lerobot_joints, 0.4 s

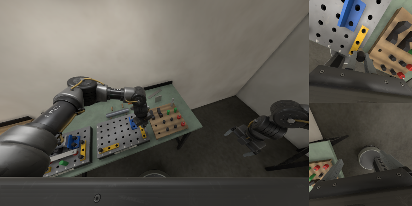R joints 96 77 -123 130 -68 -16 24, 309 -450 226, 0 0 -100, -91 -42 0, 110. L joints 76 10 -107 91 -71 -14 27, 463 76 145, 1 -1 -100, 58 -81 1, 22. Torso joints 943. Base. Head 0 51. Camera 127 0 813, 63 0 -78, 0 -100 0
{"right_j1.pos": 95.7, "right_j2.pos": 77.2, "right_j3.pos": -122.7, "right_j4.pos": 129.9, "right_j5.pos": -67.7, "right_j6.pos": -15.9, "right_j7.pos": 24.3, "right_grip.pos": 100, "left_j1.pos": 76.0, "left_j2.pos": 10.0, "left_j3.pos": -106.6, "left_j4.pos": 91.4, "left_j5.pos": -70.8, "left_j6.pos": -14.5, "left_j7.pos": 26.6, "left_grip.pos": 20, "t1.pos": 942.7, "forward.pos": 0.0, "left.pos": 0.0, "turn_left.pos": 0.0, "pan.pos": 0.1, "tilt.pos": 51.1}

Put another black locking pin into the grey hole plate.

{"right_j1.pos": 95.8, "right_j2.pos": 77.2, "right_j3.pos": -122.7, "right_j4.pos": 130.0, "right_j5.pos": -67.8, "right_j6.pos": -16.0, "right_j7.pos": 24.5, "right_grip.pos": 100, "left_j1.pos": 79.0, "left_j2.pos": 25.0, "left_j3.pos": -112.4, "left_j4.pos": 113.3, "left_j5.pos": -68.3, "left_j6.pos": -19.5, "left_j7.pos": 32.1, "left_grip.pos": 8, "t1.pos": 942.9, "forward.pos": 0.0, "left.pos": 0.0, "turn_left.pos": 0.0, "pan.pos": 0.1, "tilt.pos": 51.1}
